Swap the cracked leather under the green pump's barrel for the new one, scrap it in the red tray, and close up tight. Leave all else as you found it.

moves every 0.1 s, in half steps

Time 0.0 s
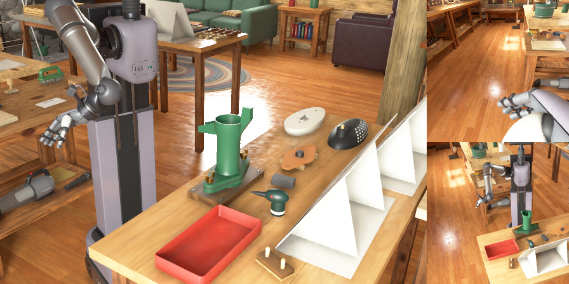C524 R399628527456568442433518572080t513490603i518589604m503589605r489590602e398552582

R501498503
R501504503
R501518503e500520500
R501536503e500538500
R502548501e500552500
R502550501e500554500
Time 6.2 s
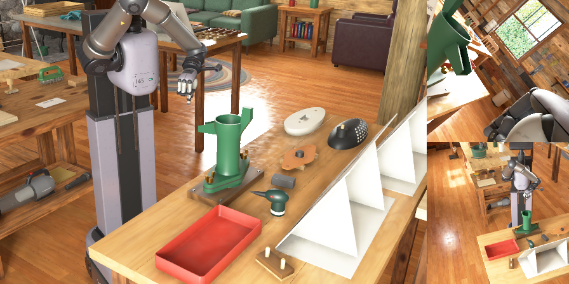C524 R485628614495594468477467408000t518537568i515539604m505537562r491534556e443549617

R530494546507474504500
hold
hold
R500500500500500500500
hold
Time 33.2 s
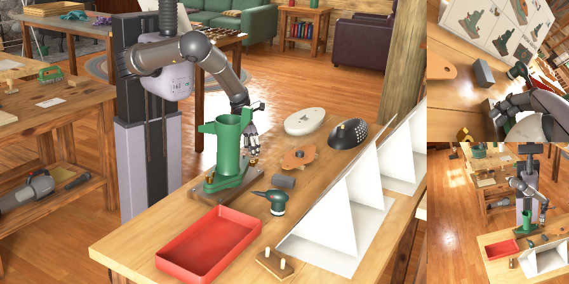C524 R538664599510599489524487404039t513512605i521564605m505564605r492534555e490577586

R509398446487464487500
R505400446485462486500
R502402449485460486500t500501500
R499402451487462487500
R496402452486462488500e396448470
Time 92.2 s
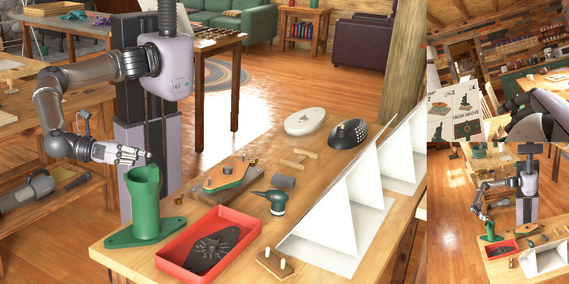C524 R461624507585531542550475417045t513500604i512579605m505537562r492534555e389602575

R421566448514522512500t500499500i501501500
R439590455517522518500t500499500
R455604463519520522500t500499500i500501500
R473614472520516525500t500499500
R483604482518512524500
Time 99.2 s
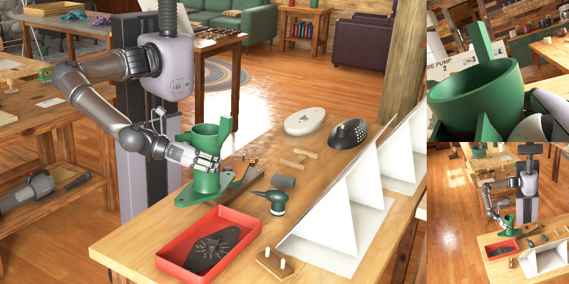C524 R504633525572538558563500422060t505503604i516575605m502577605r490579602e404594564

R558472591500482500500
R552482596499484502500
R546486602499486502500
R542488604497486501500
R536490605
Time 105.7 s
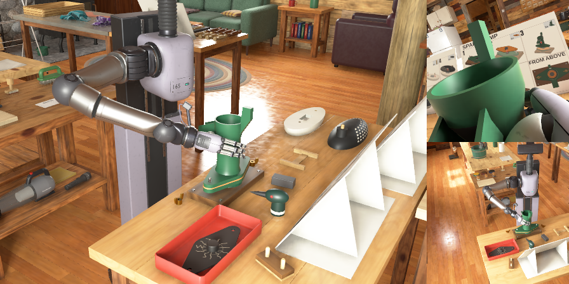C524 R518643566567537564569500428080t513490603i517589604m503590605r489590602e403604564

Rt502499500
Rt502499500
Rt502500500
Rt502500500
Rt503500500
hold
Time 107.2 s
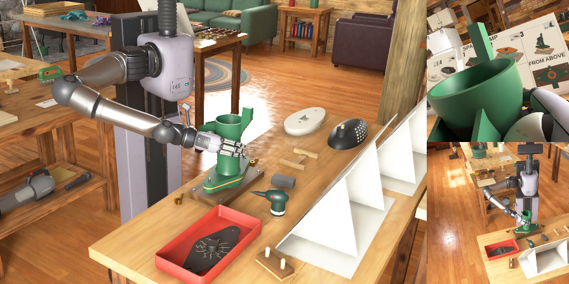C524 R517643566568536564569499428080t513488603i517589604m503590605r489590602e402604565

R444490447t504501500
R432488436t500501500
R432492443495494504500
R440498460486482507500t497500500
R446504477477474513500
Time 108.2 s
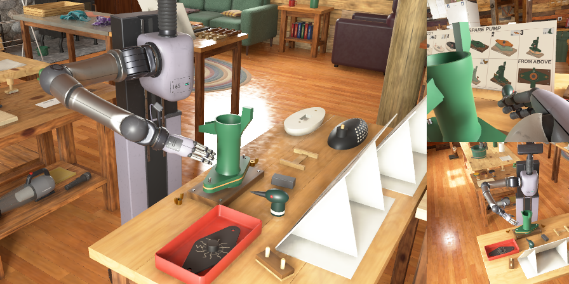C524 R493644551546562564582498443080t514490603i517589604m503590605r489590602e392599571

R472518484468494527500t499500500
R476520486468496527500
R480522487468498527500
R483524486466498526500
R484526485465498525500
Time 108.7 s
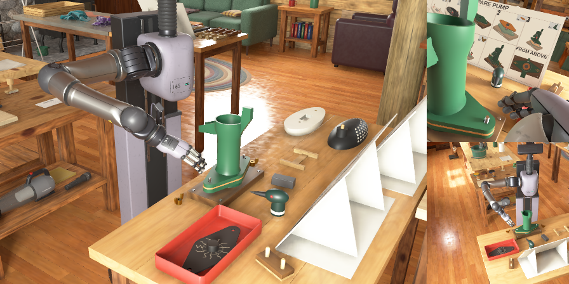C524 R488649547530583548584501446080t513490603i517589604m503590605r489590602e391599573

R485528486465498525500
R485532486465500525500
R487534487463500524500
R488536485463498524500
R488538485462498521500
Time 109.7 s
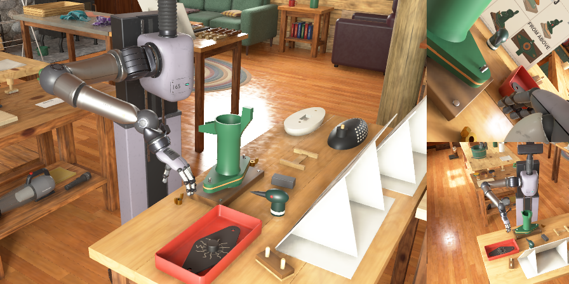C524 R481665539501600501585500447080t513490603i517589604m503590605r489590602e392599571

hold
hold
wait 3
R501500498
hold
hold
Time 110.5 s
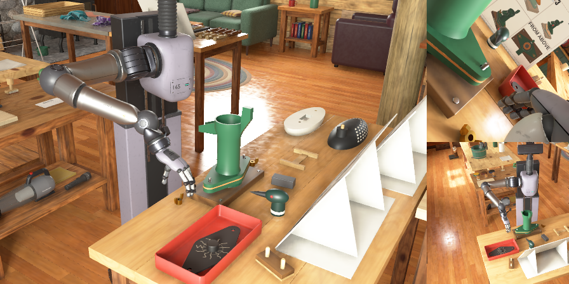C524 R481666539500600500585500448080t513490603i517589604m503590605r489590602e392599571

R502498501
R502498501
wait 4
Ri501500500r500497501
Rm501500500r500478500
Ri502500500r501450483
Rm502500500r502448461
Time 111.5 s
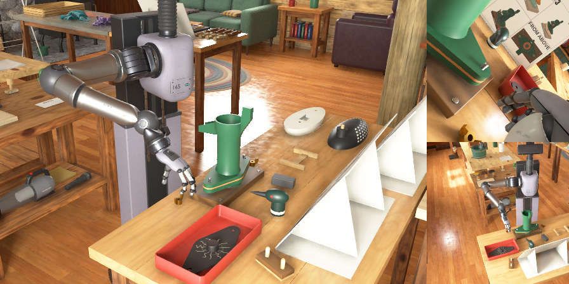C524 R481666539500600500585500448080t513490603i518589604m504590605r490566601e392599571

Rm501500500r502468456
Rr501491469
Rr501499490
Rr500500496
hold
hold
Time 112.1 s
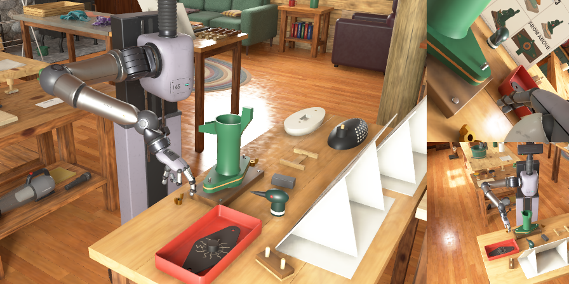C524 R481666539500600500585500448080t513490603i519589604m505590605r491534556e392599571

R502508501t500510502i500490502m500493500
R502520501500498500500t500515502i500486502m500488500
R502528501502496501500t500516501i500485501m500488500
R502532501t500512500i500489500m500488500
R502540501t500510500i500490500m500488500
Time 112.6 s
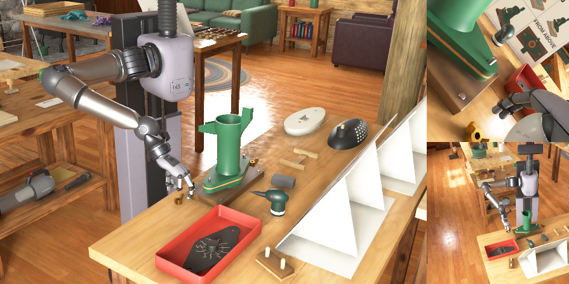C524 R481671538500600500586500449053t513507605i519571606m505575605r491534556e394599570

R500546500i500496500m500488500
R501540503t500506500i500496500m500495500
R502526501t499500500i500499500m500498500
Rt500505499i500496499m500498499r500500499
Rt500502500i501497500m500497500r501500500
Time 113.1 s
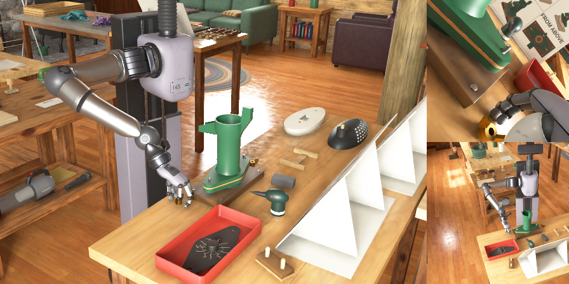C524 R481677538500600500586500449039t513514604i519565605m505566605r491534555e397599568

Rt500507499i500496499m500496499r500500499
Rt500502500i500498500m500498500r500500501
Rt500509500i500490500m500490500
Rt500510500i500489500m500489500
Rt500510500i500489500m500489500
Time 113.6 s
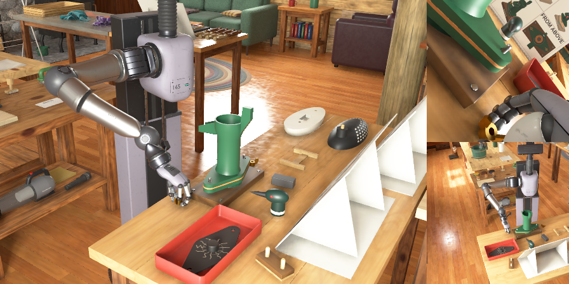C524 R481677538500600500586500449018t513524604i520554605m505555605r492534556e397599568

Rt500506499i500497499m500498499r500500499
Rt501513496i499495498m500495498r500500497
Rt502520492i498491496m500493496
Ri498490497m500492497
Ri499488496m500492496r500500498
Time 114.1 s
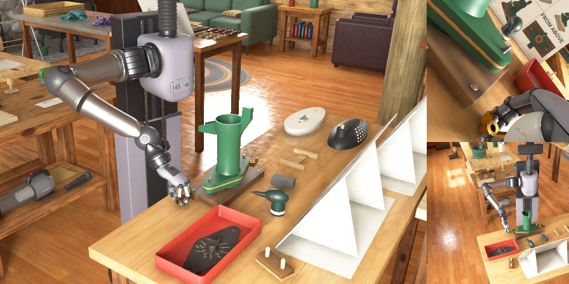C524 R481677538500600500586500449010t513530603i519554605m505552604r492534553e397599568

R501500503t501510497i499491498m500495499r500500498
R501498503r500500498
R501492503r500500498
R500480500t501511496m499495498r500500498
R500460500
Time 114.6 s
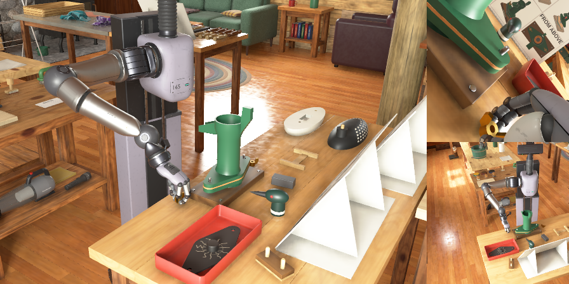C524 R481675538500600500586500449011t513528604i520553605m505551604r492534550e396599568

R502444501r500501498
R501452503
hold
R502490501r500501498
hold
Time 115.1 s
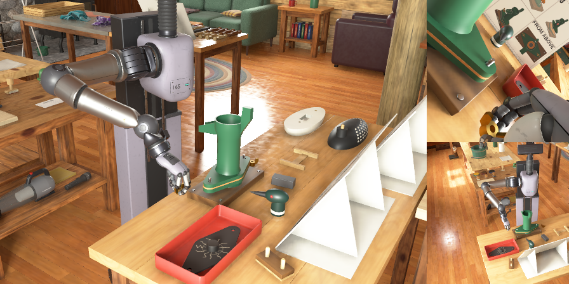C524 R481669539500600500586500449011t513528604i520553605m505551604r492535548e394599570

hold
hold
R517466504504486498500
R532438506508472496500
R544426510509462494500
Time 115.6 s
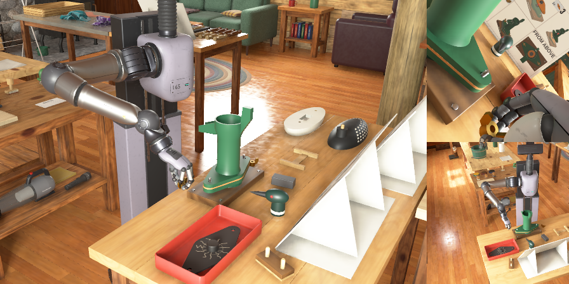C524 R484663539501600503591500458011t513528604i520553605m505551604r492535547e394598570

R547438512506456494500
R552456512502454497500
R559472512502454497500e551480469
R574492522501454496500
R583508531501458496500
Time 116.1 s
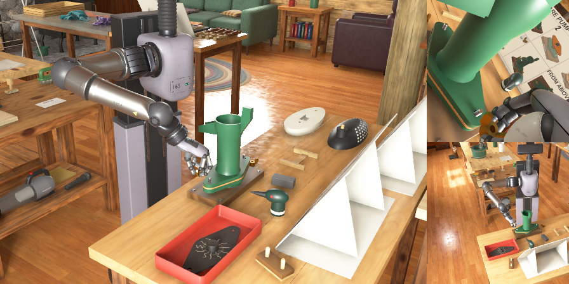C524 R496656542502600506599498490011t513528604i520553605m505551604r492535547e403592564

R565512526499470497500t501513496i499491497r500501500
Rt501511496i499492497
hold
hold
Rt502512496
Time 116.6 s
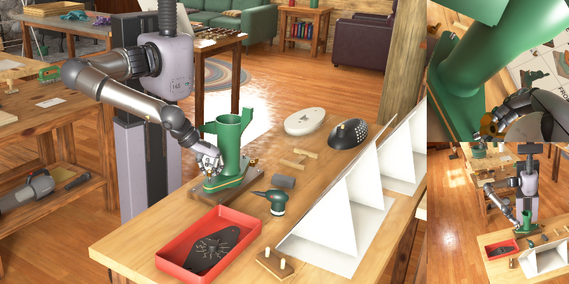C524 R503657544503600506600497500011t512528604i520552605m505551604r492536547e411591561

hold
R501502503498500496500
R501506503497500491500
R501512503495500489500
R501516503
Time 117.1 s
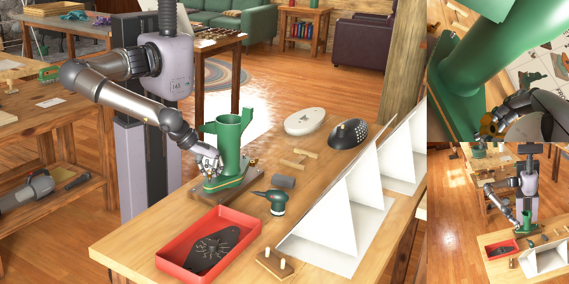C524 R503658544506600505600494500011t513528604i520552605m505551604r492536547e410592561

R501516503498500496500
hold
Rt501513496i499492497
Rt501512496
hold
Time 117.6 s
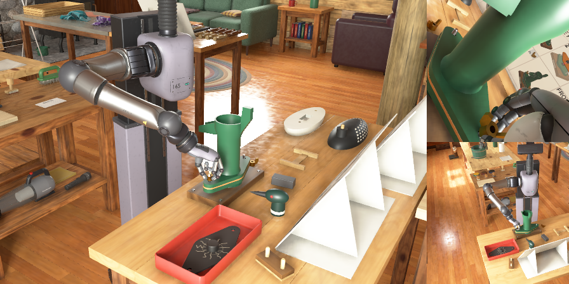C524 R503660544508600504600492500011t512528604i520552605m505550604r492536547e410593561

Ri499493498m500497499
R502500501t502509497i499495498m500498499
R502502501t501503499i500498499m500499499
R502504501t500499500i500501500m500501500
Rt500498500i500502500m500502500
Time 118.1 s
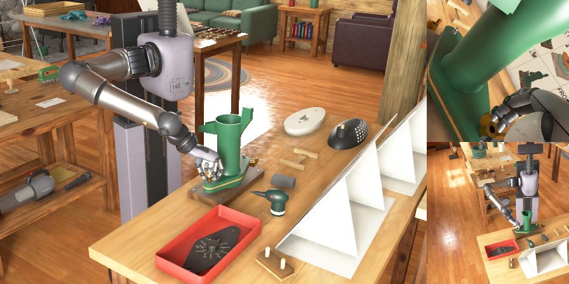C524 R503661544508600504600492500013t512526604i520553605m505551604r492536547e410593561

R502494501t500497500i500503500m500504500
R501474503t500496500i500504500m500504500
R501452503499500497500t500490501i500509501m500510501r500499504
R498444503495502485500m500509501
R497450505493502474500i500506500r500499504
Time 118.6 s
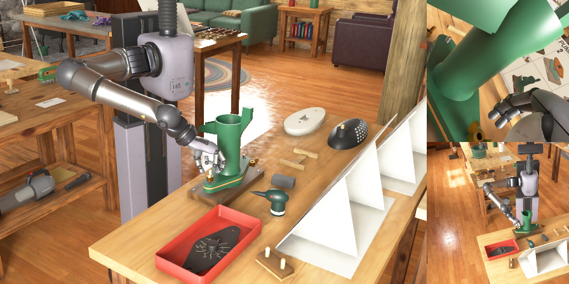C524 R503654544513599502599487500032t512517605i520562605m505562605r492535550e408592562

R495468504494502477500r500499504
Rr500499504
Ri500501500m501501500r500499504
hold
hold
hold
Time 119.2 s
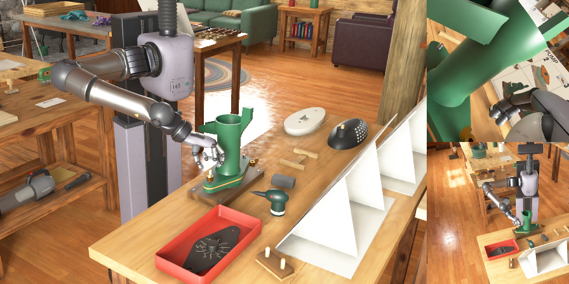C524 R503651545521598500598479499036t512515605i520564605m505564605r492534555e403594565

Rt504501500i500503500m500501501
Rt525514498i501518499m500509502r500499505
Rt542532488i502535493m499533500r499505526
Rt541549473i502546482m499551490r496539545
Rt518556463i501539478m498552480r494583525
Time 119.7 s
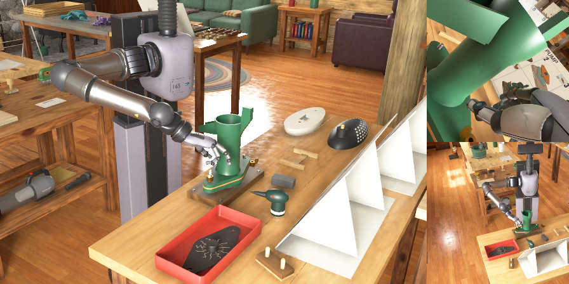C524 R502651545521598500598479499042t558550589i522605595m505605603r490550594e403594565

Rt493547466i500519486m499533481r495578504
Rt489526480i500507493m499515488
Rt492509493i499498502m500503497
Rt498495504i494482515m499482513r500495503
Rt495482511i491453523m499441516r502464514
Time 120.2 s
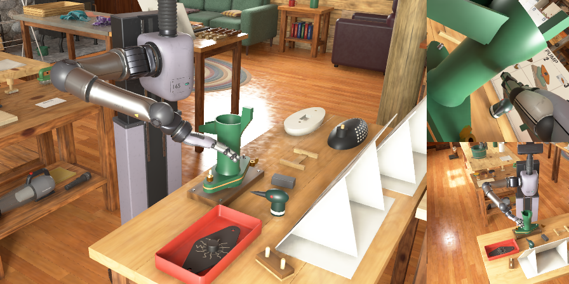C524 R502651545521598500598479499017t549583566i519608594m504617596r486612591e403594565

Rt485470511i494433517m501416489r504428498
Rt475463502i498441506m502431465r505428467
Rt475469494m503466462r505455458
Rt483479496
Rt492490498i500494498m500497493
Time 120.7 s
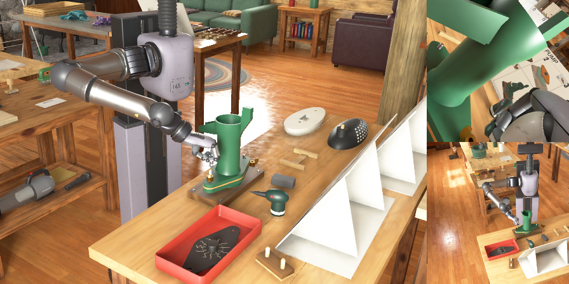C524 R502651545521598500598479499000t521540570i514543605m505537566r492534560e403594565

Rt496496499m500500496r500500495
R511508498t498499498i500499500r500500496
R528524487t498499498m500501498
R533540483
R525548488t499499499
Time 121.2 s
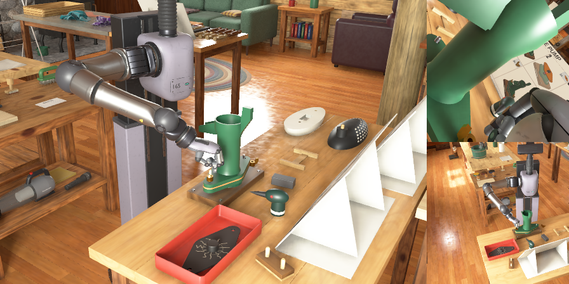C524 R506656542521598500598479499000t518538568i514541605m505537563r492534556e407594562

R503542488i500499500
R480524480
R460510481
R448502499
R454500527
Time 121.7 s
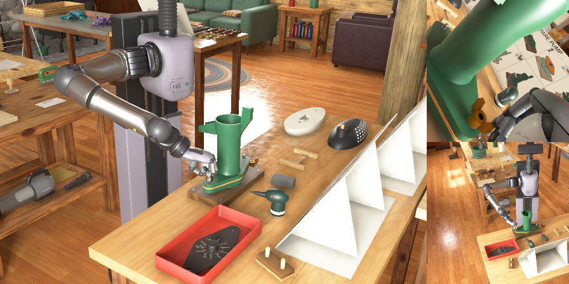C524 R500660540521598500598479499000t518537567i514541605m505537563r492534556e405597563

R470498550
R498498558e478504512
R527498554
R548500532
R559500501i500501500
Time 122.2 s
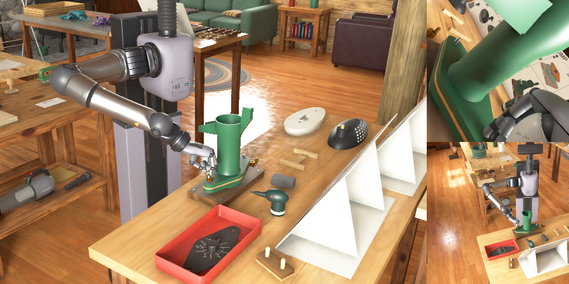C524 R502660549521598500598479499000t517537567i515538604m505537563r492534556e403597564

R549500472
R527500451i500501500
R497498446i499505502
R468498455i499506502
R448500478
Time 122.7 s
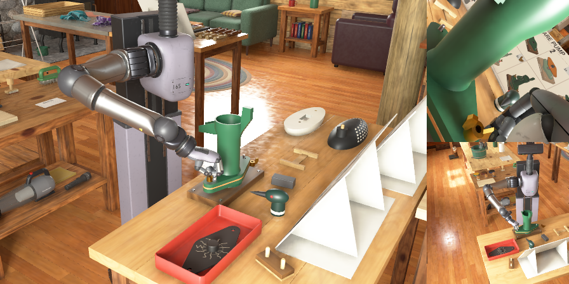C524 R504660540521598500598479499000t517537567i514542605m505537563r492534556e408597562

R442500508
R457500536
R483498556i500499500
R514498559i500498499
R541498546i500498499
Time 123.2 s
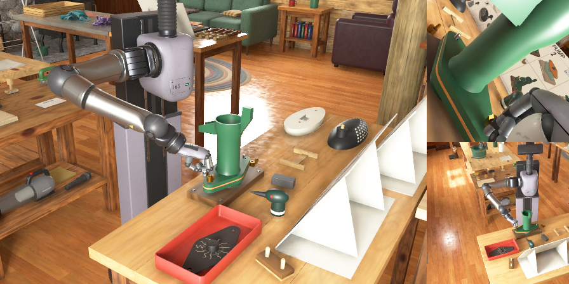C524 R498660546521598500598479499000t517537567i514541605m505537563r492534556e400598566

R556500520
R556500487i500501500
R540500461i500501501
R514500447
R482500450
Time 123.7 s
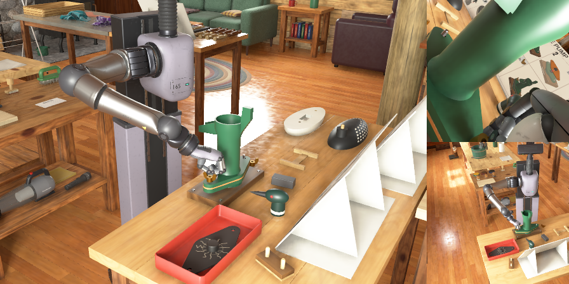C524 R507661544521598500598479500000t517537567i515538604m505537563r492534556e409596561

R456500464i499503501
R445500493i499502501
R449500524
R469498547
R497498560i500498500e475504512
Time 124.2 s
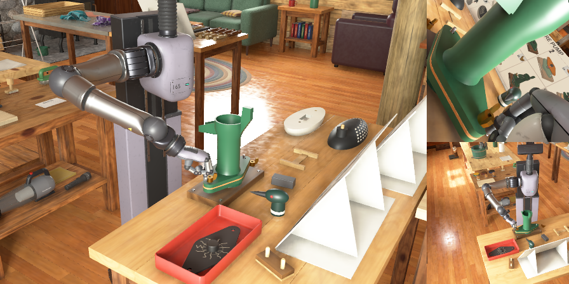C524 R498661543521598500598479499000t517537567i514543606m505537563r492534556e401598565

R526498555
R550498537i500498499
R559500505i500499500
R552500472
R529500452i500501500
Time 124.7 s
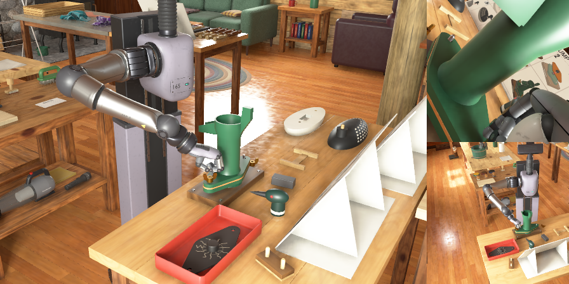C524 R507661546521598500598479500000t517537567i515537603m505537563r492534556e407597562

R497500446i499503501
R469500456i499504502
R448500478i499503501
R445500507
R455498535
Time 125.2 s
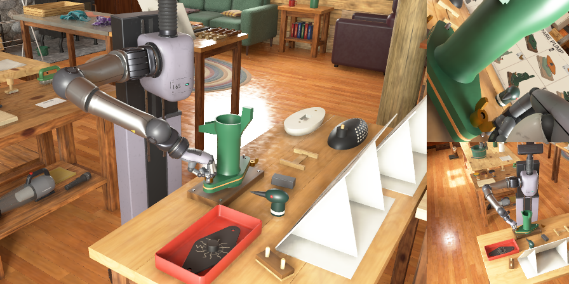C524 R500661540521598500598479499000t517537567i514542605m505537563r492534556e404599564

R481498554
R511498560
R539498547
R556500520
R555500489i499502501e548498474
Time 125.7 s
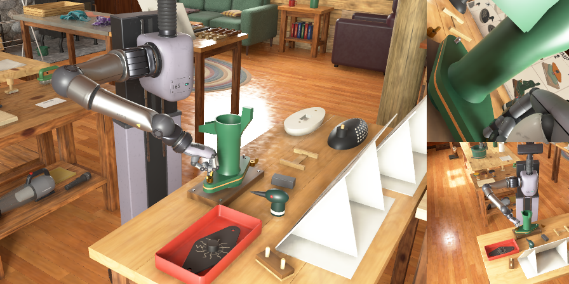C524 R502661549521598500598479499000t517537567i515538604m505537563r492534556e404598564

R542500461
R514500449
R483500453i499504501
R464498467i499504501
R462500485i500501500
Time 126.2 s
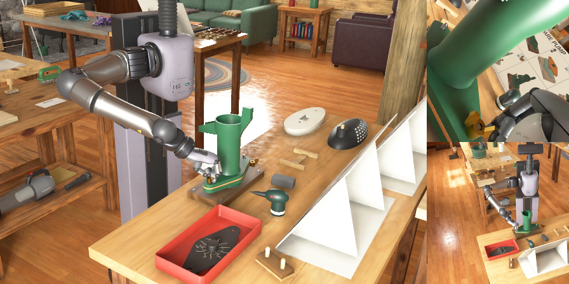C524 R504661540521598500598479499000t517537567i514544606m505537563r492534556e407599562

R469498499i499503501
R476498508i500499500
R481498514
R485500516i501493498
R489500517i501493498
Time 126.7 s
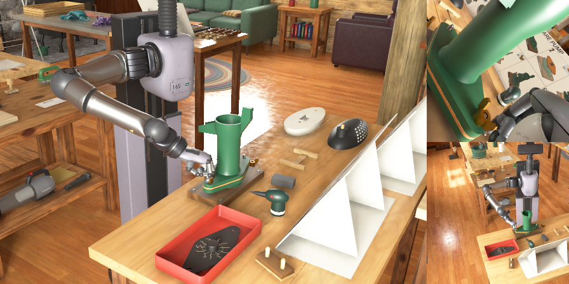C524 R499661541521598500598479499000t517537567i514546606m505537563r492534556e402600565

Ri500496499
Ri500496499
hold
Ri501494498
Ri501493498
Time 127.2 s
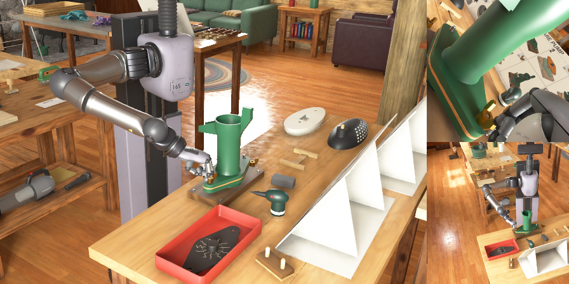C524 R499661542521598500598479499000t517537567i514543606m505537563r492534556e401600565

hold
hold
R504498498i501492497
R508490488
R510460488i501493497
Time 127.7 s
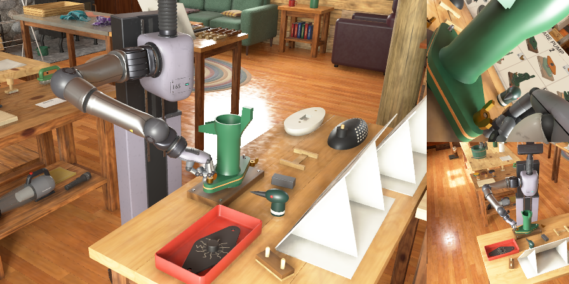C524 R499661540521598500598479499000t517537567i515537603m505537563r492534556e402600565

R511426490
R518396502503506502500i499503501
R523380513508514505500i499505502
R527376520510520507500
R528374526509524508500e511464498
